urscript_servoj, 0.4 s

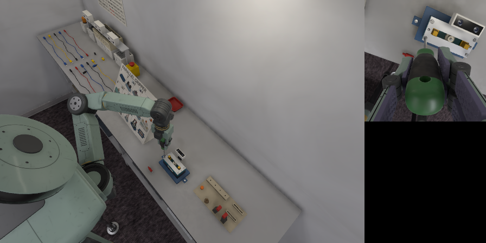R joints -65 115 61 121 53 99 -81, 560 -30 229, 0 1 -100, 27 -96 -1, 30. Torso joints 612. Base. Camera 232 -424 1094, 45 39 -81, 68 -73 3
servoj([-1.1429, 2.0132, 1.0700, 2.1144, 0.9316, 1.7270, -1.4106])
rq_move(191)
set_torso([0.612])
set_base([0.000, 0.000, 0.0000])

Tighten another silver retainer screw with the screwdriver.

servoj([-1.1473, 2.0084, 1.0806, 2.1221, 0.9364, 1.7146, -1.9033])
rq_move(254)
set_base([0.000, 0.000, 0.0001])
